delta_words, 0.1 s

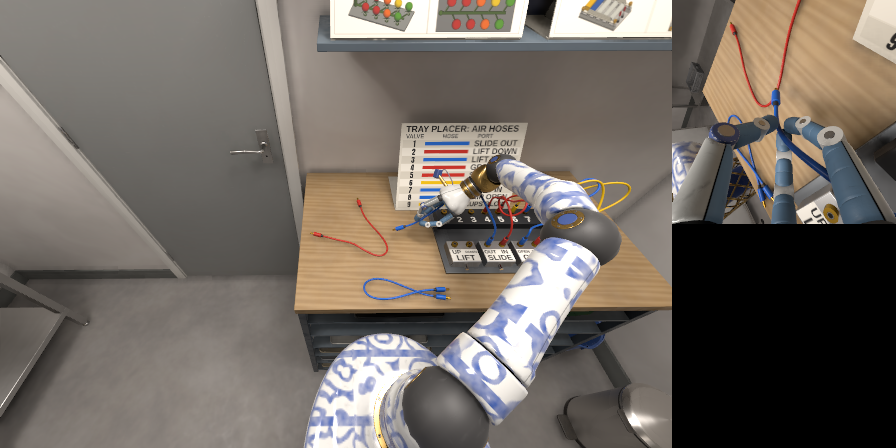R 267 636 553, -66 75 -5, 75 66 9, 6, tips 0 -16 147, 8 4 147, -7 4 147. Base. Head 0 50. Camera 737, 0 77 64, 100 0 0

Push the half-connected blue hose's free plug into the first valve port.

R left 34 up 18 near 11 cw 7 tipleft 7 close 1t500500500i499500500m501500500
